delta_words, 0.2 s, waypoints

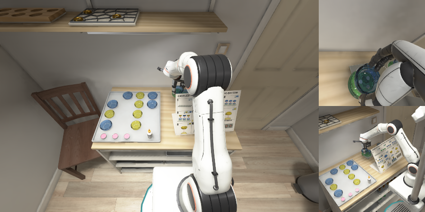R 149 686 735, 1 100 1, 68 -1 74, 78, tips 21 17 177, 34 117 178, 9 115 178, -14 61 80, -32 59 73. Base. Head 0 50. Camera 828, 0 77 64, 100 0 0

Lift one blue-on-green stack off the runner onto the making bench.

R left 37 down 10 near 12 ccw 1 close 15t501520498i499491499m500490498r500500499l501500500 B500500500
